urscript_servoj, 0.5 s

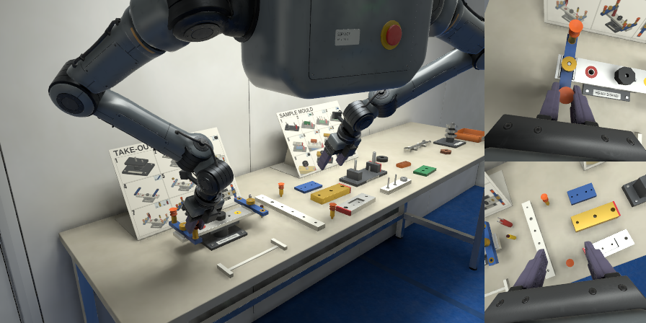R joints 4 76 -56 130 -8 -52 -92, 341 -305 195, 53 0 -85, 0 -100 0, 66. L joints 62 35 -129 116 -31 -75 -19, 312 187 110, 53 12 -84, 20 -98 -1, 22. Torso joints 669. Base. Camera -585 478 618, 85 -42 -33, -45 -89 -3
servoj([0.0657, 1.3259, -0.9860, 2.2708, -0.1343, -0.9118, -1.5995]) # right
rq_move(77) # right
servoj([1.0870, 0.6144, -2.2546, 2.0293, -0.5474, -1.3109, -0.3376]) # left
rq_move(194) # left
set_torso([0.669])
set_base([0.000, 0.000, 0.0000])

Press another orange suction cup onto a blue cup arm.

servoj([0.0652, 1.3277, -0.9860, 2.2716, -0.1340, -0.9111, -1.5990]) # right
servoj([1.0957, 0.5873, -2.2904, 2.0036, -0.5170, -1.2988, -0.3305]) # left
rq_move(251) # left
